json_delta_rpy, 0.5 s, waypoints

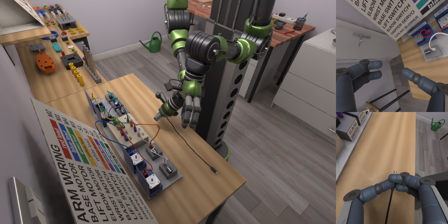R 336 40 840, -6 -65 -76, -93 -23 28, 0, tips 0 -7 128, 12 2 128, -12 13 131. L 445 334 1067, 57 55 -61, -29 -56 -77, 37, tips 0 27 129, 12 -26 131, -12 -27 130. Base. Camera 721 608 1502, -43 -57 -70, -81 59 2

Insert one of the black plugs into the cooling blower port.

{"right": {"position": {"x": 4.8, "y": -28.3, "z": -6.4}, "rotation": {"roll": 9.2, "pitch": -7.2, "yaw": -4.5}, "thumb": {"thumb_x": 0.0, "thumb_y": 4.5, "thumb_z": -2.2}, "index": {"index_x": 0.0, "index_y": -0.6, "index_z": -1.1}, "middle": {"middle_x": 0.0, "middle_y": -10.1, "middle_z": -6.0}}, "left": {"position": {"x": -0.2, "y": -0.4, "z": 0.0}, "thumb": {"thumb_x": 0.0, "thumb_y": -0.4, "thumb_z": -0.4}, "index": {"index_x": 0.0, "index_y": 0.1, "index_z": -0.1}, "middle": {"middle_x": 0.0, "middle_y": -0.1, "middle_z": -0.1}}, "base": {"forward": 0.3, "left": 0.2, "turn_left": 0.0}}
